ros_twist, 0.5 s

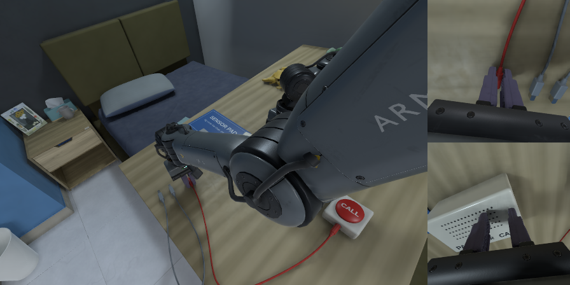R 276 -38 107, 6 19 -98, -94 34 0, 32. L 500 153 16, 1 0 -100, 41 91 0, 12. Base. Camera 147 359 559, 50 -51 -70, -80 -58 -15

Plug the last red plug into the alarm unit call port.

right_twist: {linear: {x: 0.000, y: 0.000, z: 0.000}, angular: {x: 0.00, y: 0.00, z: 0.00}}
right_gripper: {position: 0.032}
left_twist: {linear: {x: -0.120, y: -0.024, z: 0.064}, angular: {x: 0.02, y: 0.01, z: -0.77}}
left_gripper: {position: 0.000}
cmd_vel: {linear: {x: 0.000, y: 0.000}, angular: {z: 0.000}}
